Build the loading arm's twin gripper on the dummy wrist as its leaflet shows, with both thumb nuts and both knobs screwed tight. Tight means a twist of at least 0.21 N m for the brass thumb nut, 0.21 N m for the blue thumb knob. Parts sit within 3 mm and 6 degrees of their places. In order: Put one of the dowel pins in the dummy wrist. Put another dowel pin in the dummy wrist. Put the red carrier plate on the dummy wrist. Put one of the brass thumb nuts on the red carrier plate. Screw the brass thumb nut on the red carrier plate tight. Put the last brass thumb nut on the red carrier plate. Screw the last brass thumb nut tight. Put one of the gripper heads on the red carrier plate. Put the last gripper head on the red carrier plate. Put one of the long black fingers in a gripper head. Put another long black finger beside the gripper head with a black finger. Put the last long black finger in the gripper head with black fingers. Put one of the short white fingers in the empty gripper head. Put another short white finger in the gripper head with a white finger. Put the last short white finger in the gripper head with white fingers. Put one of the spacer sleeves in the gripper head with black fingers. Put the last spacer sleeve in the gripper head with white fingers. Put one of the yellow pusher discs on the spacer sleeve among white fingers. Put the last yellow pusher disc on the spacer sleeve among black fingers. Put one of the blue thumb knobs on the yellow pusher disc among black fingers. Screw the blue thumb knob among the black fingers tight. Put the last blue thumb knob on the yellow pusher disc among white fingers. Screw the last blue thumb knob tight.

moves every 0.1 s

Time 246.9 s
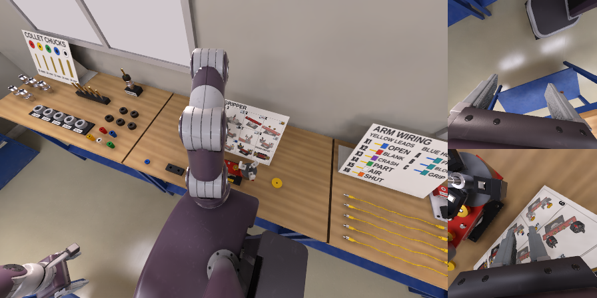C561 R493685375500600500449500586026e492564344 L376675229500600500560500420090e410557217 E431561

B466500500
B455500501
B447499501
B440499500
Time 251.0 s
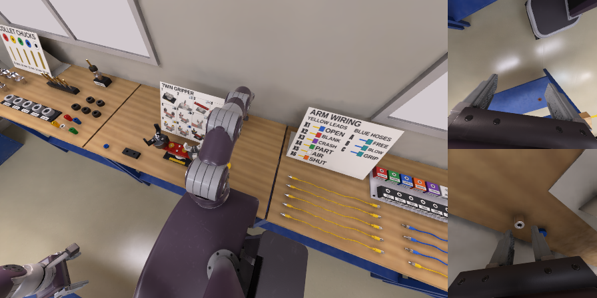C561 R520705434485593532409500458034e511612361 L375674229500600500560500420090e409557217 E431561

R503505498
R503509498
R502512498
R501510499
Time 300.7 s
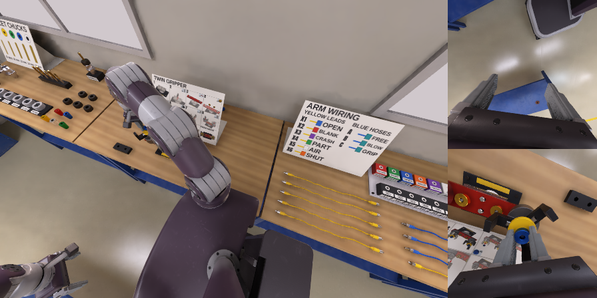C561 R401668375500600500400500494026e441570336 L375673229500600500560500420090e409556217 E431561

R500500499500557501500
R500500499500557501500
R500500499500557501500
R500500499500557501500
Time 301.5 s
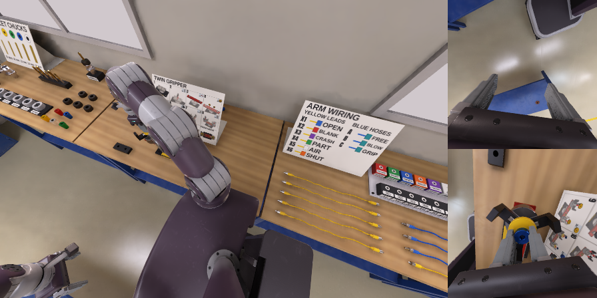C561 R402668375500600500508500600026e442570336 L375673229500600500560500420090e409556217 E431561

R501500499500541500500
R501500499500524500500
hold
hold
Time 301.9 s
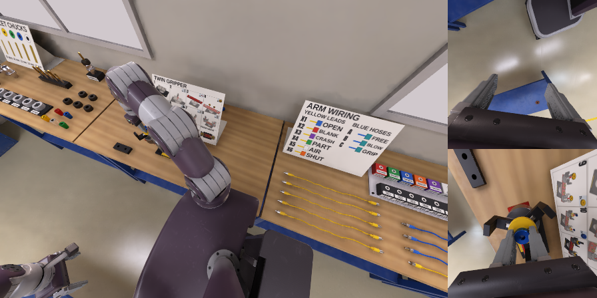C561 R402668375500600500546500589026e442570336 L375673229500600500560500420090e409556217 E431561

hold
R501500499500500500514
R501500499500500500511
hold
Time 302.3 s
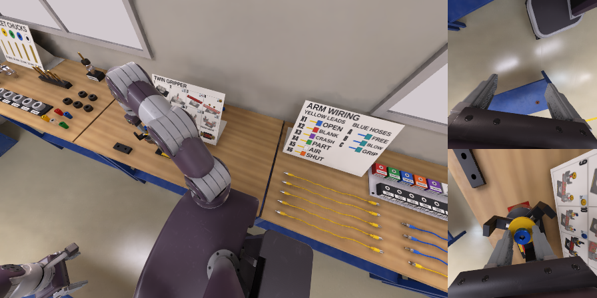C561 R402668375500600500547500589037e442570336 L376673229500600500560500420090e409556217 E431561

hold
R500498499501490500500
R500498499501474500500
R501499499500459500500
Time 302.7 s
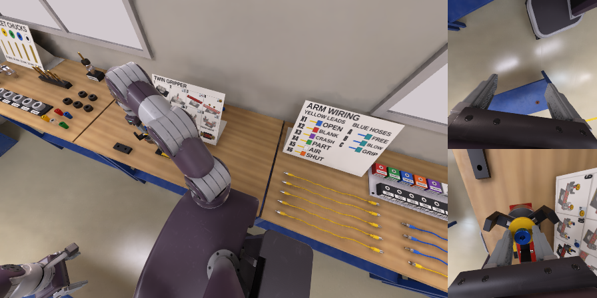C561 R402668375500600501522499598037e442569336 L376673229500600500560500420090e409556217 E431561

R501499499500449500500
R501499499500444500500
R501499499500442500500
R500498499500442500500
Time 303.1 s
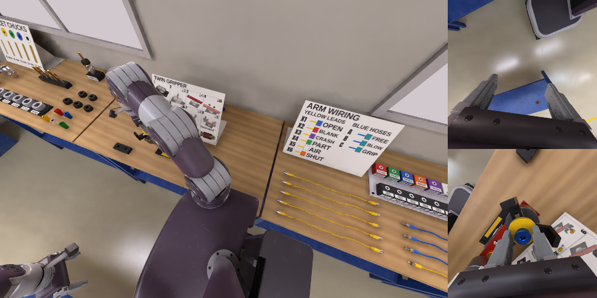C561 R402668375500600500443499582037e442569336 L376673229500600500560500420090e409556217 E431561

R500498499500443500500
R500499499500442500500
R501499499500442500500
R501499499500443500500
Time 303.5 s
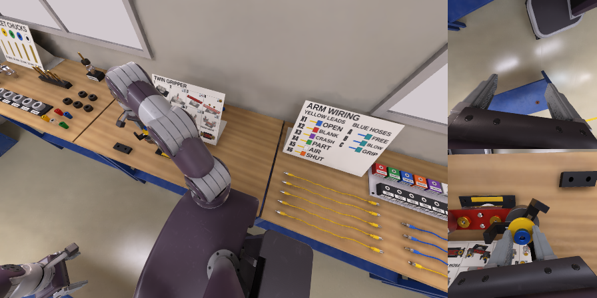C561 R402668375499600500400499509037e442570336 L376673229500600500560500420090e409556217 E431561

R501499499500442500500
R501499499501442500500
R501499499501442500500
R501499499500442499500
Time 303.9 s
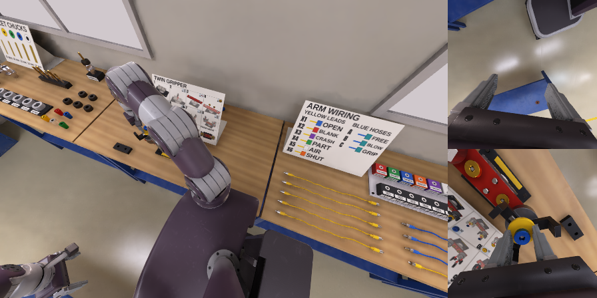C561 R402668375499600500429500430037e442569335 L376673229500600500560500420090e409556217 E431561

R501499499500442499500
R501499499500442500500
R501499499500442500500
R501499499501443500500
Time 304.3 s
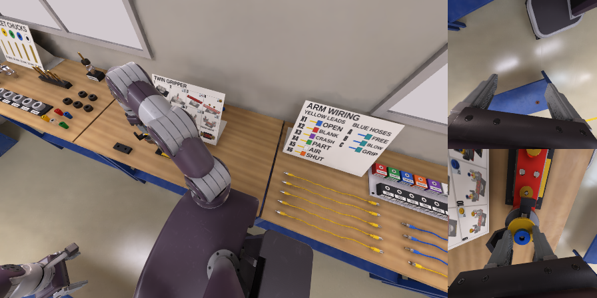C561 R402668375500600500508500400037e442570336 L376673229500600500560500420090e409556217 E431561

R500499499501442500500
R500498499500442500500
R501498499500443500500
R501499500500443500500
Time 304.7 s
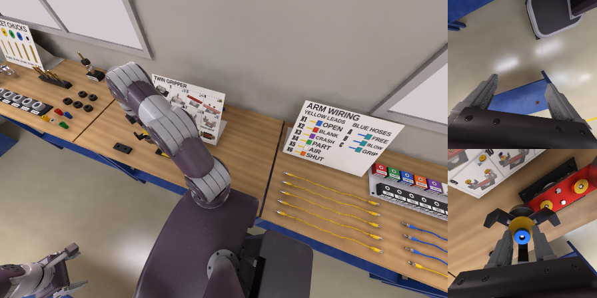C561 R402668375500600500581500442037e442570336 L376673229500600500560500420090e409556217 E431561

R501499499501442500500
R501499499501446500500
R501499499500453500500
R501499499500467500462
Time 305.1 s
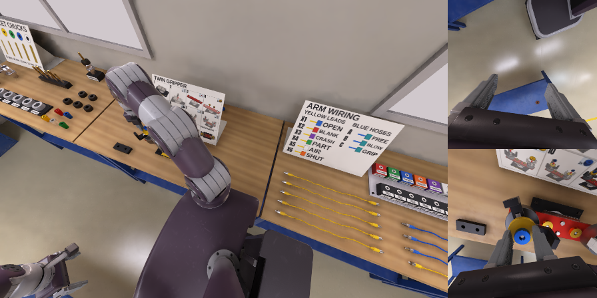C561 R402668375500600500599500513037e442570336 L376673229500600500560500420090e409556217 E431561

R500499499500485500500
hold
hold
hold
hold
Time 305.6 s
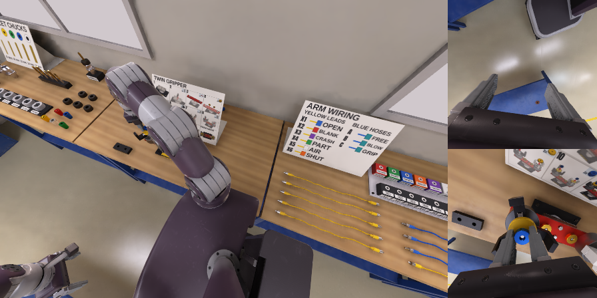C561 R402668375500600500598500520026e441570336 L375673229500600500560500420090e409556217 E431561

R501499499500517500500
R501500499500535501500
R500500499500548501500
R500500499500554500500
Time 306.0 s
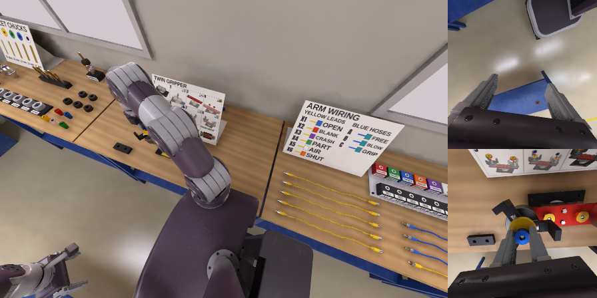C561 R402668375500600500594500466026e442570336 L375673229500600500560500420090e409556217 E431561

R500500499500556500500
R500500499500558501500
R501500499500557501500
R501500499500558500500
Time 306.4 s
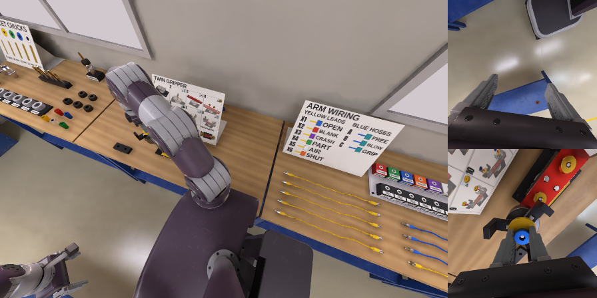C561 R402668375500600500536500407026e442570336 L375673229500600500560500420090e409556217 E431561

R501499499500559500500
R501499499500559501500
R501499499500558500500
R501499498500558500500
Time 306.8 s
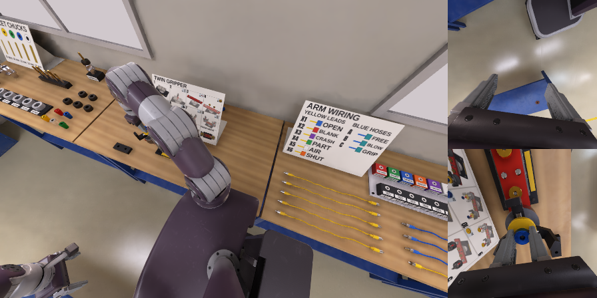C561 R402668375500600500450500413026e442570336 L376673229500600500560500420090e409556217 E431561

R501499498500558501500
R501499498500557500500
R501499499500558500500
R501499499500558501500
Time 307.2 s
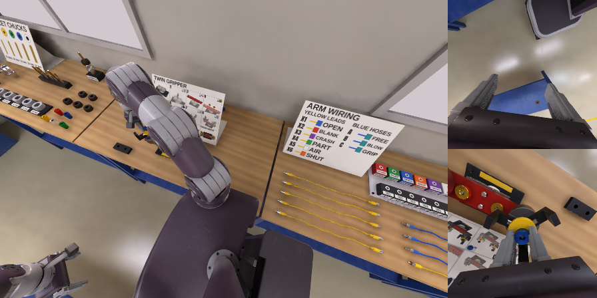C561 R402668375500600500402500481026e442570336 L376673229500600500560500420090e409556217 E431561

R501499499500557500500
R501499499500559500500
R500499499500559501500
R500499499500558501500
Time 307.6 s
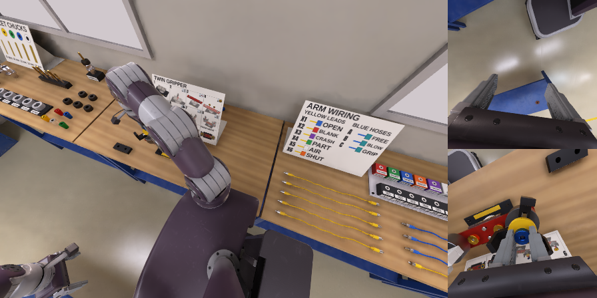C561 R402669375500600500422500563026e442570336 L376673229500600500560500420090e409556217 E431561

R500499499500558500500
R500499499500558500500
R500499499500558501500
R500499499500557501500
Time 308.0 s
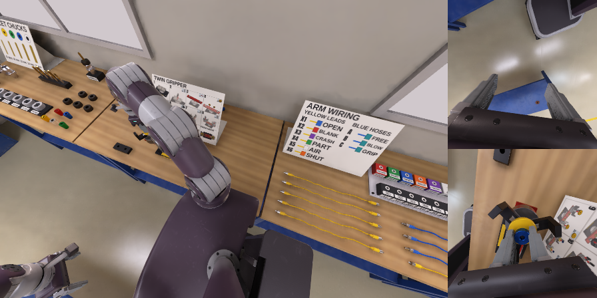C561 R402669375500600500497500600026e441570336 L375673229500600500560500420090e409556217 E431561

R501499499500550500500
R501499499500542500500
R501499499501525500500
hold
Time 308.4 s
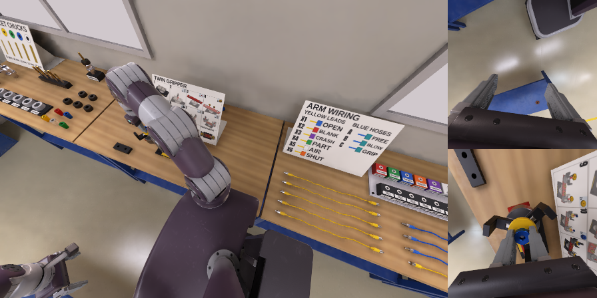C561 R402669375500600500546500589026e442570336 L375673229500600500560500420090e409556217 E431561

R500499499500501500500
hold
hold
R501499499500500500514
R501499499500500500511
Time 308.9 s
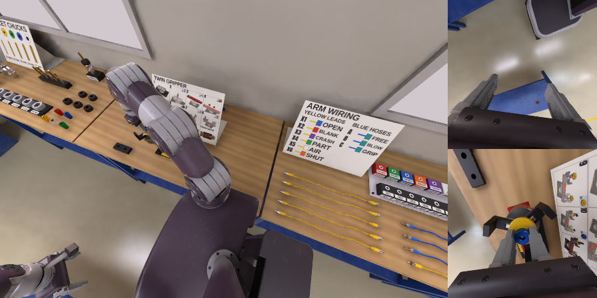C561 R402669375500600500546500589040e441570336 L375673229500600500560500420090e409556217 E431561

hold
hold
R501499499500497501500
R501499499500483501500
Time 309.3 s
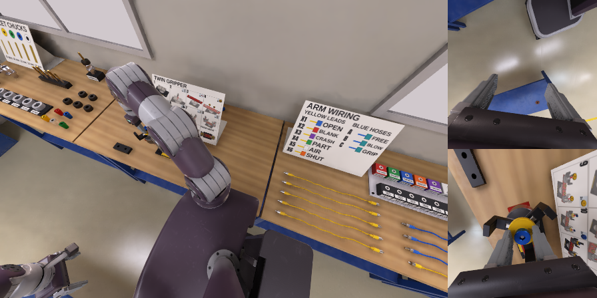C561 R402669375500600500544500590037e442570336 L376673229500600500560500420090e409556217 E431561

R501499499501467500500
R500499499501454500500
R500499499500446500500
R501499499500443499500
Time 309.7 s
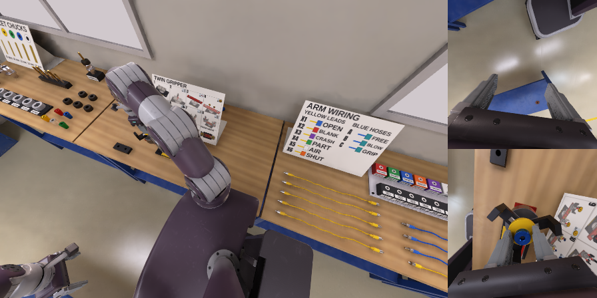C561 R402669375499600500483500599037e442570336 L376673229500600500560500420090e409556217 E431561

R501499499500441500500
R501498499500442500500
R501498499500442500500
R501499499500442500500
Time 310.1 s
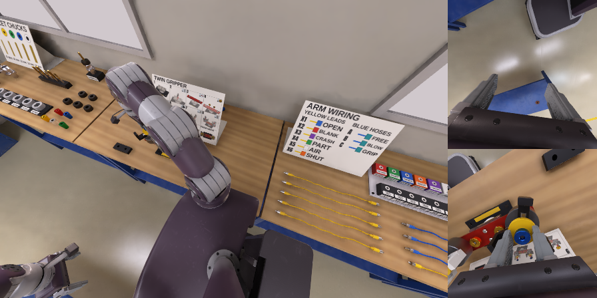C561 R402669375500600500413500550037e442570336 L376673229500600500560500420090e409556217 E431561

R501499499500442500500
R501499499500442500500
R501499499500443500500
R501499499501442500500
